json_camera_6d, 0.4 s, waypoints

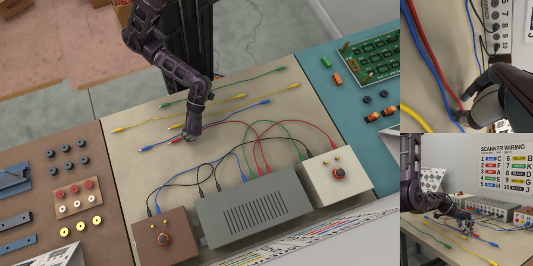R -50 12 1020, -54 48 69, 33 88 -36, 8, tips 12 24 105, 13 53 105, 5 37 62, -8 34 55, -18 32 50. Base. Camera 965, -5 -36 -93
{"arm": {"position": [-0.050, 0.012, 1.020], "rotation": [0.777, -0.035, 0.629, 0.327, 0.876, -0.355], "gripper": 0.008, "thumb": [0.012, 0.024, 0.105], "index": [0.013, 0.053, 0.105], "middle": [0.005, 0.037, 0.062], "ring": [-0.008, 0.034, 0.055], "little": [-0.018, 0.032, 0.050]}, "base": [0.000, 0.000, 0.000]}

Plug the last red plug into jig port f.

{"arm": {"position": [-0.065, 0.014, 1.020], "rotation": [0.777, -0.035, 0.629, 0.326, 0.877, -0.353], "gripper": 0.012, "thumb": [0.013, 0.024, 0.105], "index": [0.012, 0.058, 0.106], "middle": [0.005, 0.037, 0.063], "ring": [-0.008, 0.034, 0.055], "little": [-0.018, 0.032, 0.050]}, "base": [0.000, 0.000, 0.000]}
